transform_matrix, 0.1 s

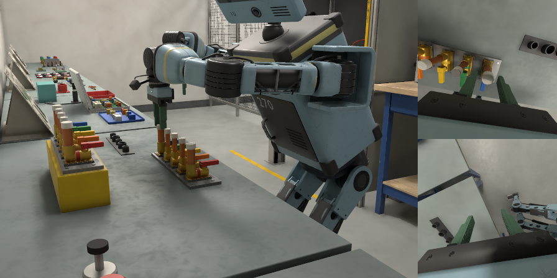R 308 -432 163, 0 0 -100, -99 16 0, 60. L 485 -81 117, 0 0 -100, 2 -100 0, 44. Base. Camera 878 1204 408, -39 -89 -25, -91 40 -1
right matrix: -0.161 -0.987 -0.001 0.308 -0.987 0.161 -0.001 -0.432 0.001 0.000 -1.000 0.163; gripper: 0.060
left matrix: 1.000 0.015 -0.002 0.485 0.015 -1.000 -0.002 -0.081 -0.002 0.002 -1.000 0.117; gripper: 0.044
base: 0.000 0.000 0.000

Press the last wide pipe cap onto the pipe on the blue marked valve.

right matrix: -0.161 -0.987 0.001 0.308 -0.987 0.161 0.000 -0.432 0.000 -0.001 -1.000 0.163
left matrix: 1.000 0.015 -0.005 0.485 0.015 -1.000 -0.002 -0.082 -0.005 0.002 -1.000 0.120
